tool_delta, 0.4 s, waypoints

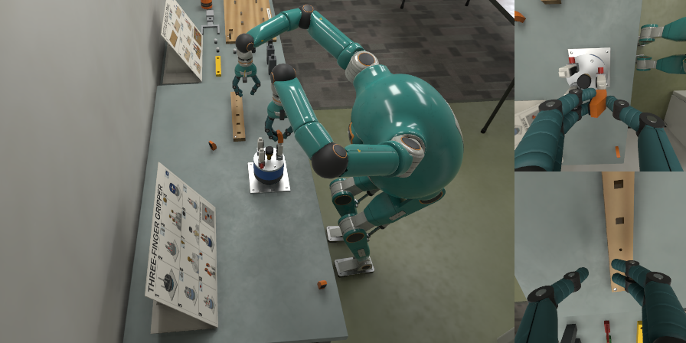R -44 1065 1340, 1 100 0, -100 1 -2, 33, tips 0 -26 145, 12 24 146, -12 24 146. L 79 923 934, 1 100 -2, 100 -1 0, 13, tips 0 15 145, 12 -14 146, -12 -16 146. Base. Camera 1153, 0 77 64, 100 0 0

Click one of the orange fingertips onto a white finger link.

R500500500500500500501t500500500i500500500m500500500 L504502505500500501487t500486494i500509497m500513495 B500500500
